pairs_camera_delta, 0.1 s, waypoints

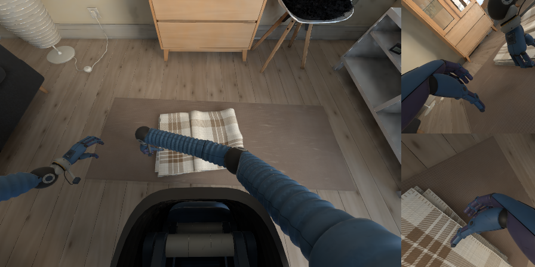R -292 115 932, 42 34 84, -90 24 35, 71, tips 15 -2 142, 23 84 142, 6 84 142, -10 85 137. L -565 92 775, 13 2 99, -31 95 2, 65, tips 15 -2 143, 23 -82 142, 6 -82 142, -11 -83 137. Camera 981, 1 -42 -91

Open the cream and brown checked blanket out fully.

R: position x=+4 y=+8 z=+24 rotation rx=+0.0 ry=+0.6 rz=+1.1 grip=+1 index index_x=+0 index_y=+1 index_z=+0 middle middle_x=+0 middle_y=-1 middle_z=+0 ring ring_x=+0 ring_y=-1 ring_z=+0 | L: position x=+1 y=+0 z=+0 grip=-1 thumb thumb_x=+0 thumb_y=+1 thumb_z=+0 index index_x=-1 index_y=-1 index_z=-1 middle middle_x=+0 middle_y=+0 middle_z=+0 ring ring_x=+0 ring_y=+0 ring_z=+0
